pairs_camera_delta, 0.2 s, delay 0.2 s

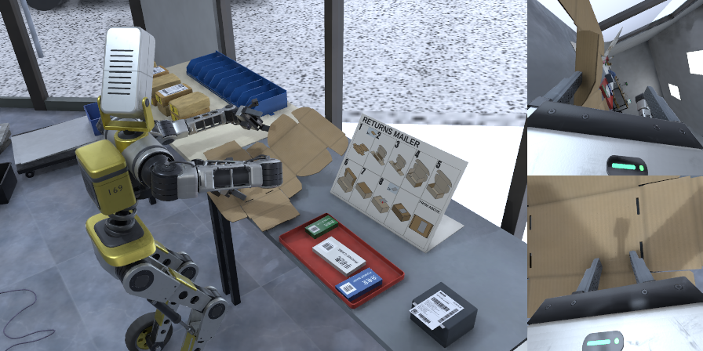R -90 62 1917, 61 39 69, 53 44 -72, 50. L 13 -206 2072, 72 24 -65, -52 -44 -73, 110. Base. Camera 1948, -7 -82 -57

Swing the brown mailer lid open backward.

R: position x=+0 y=+8 z=+6 rotation rx=-0.4 ry=-1.2 rz=+0.7 | L: position x=-26 y=-3 z=-19 rotation rx=+7.9 ry=+6.6 rz=-3.8 | base forward=+0 left=+0 turn_left=+0.0
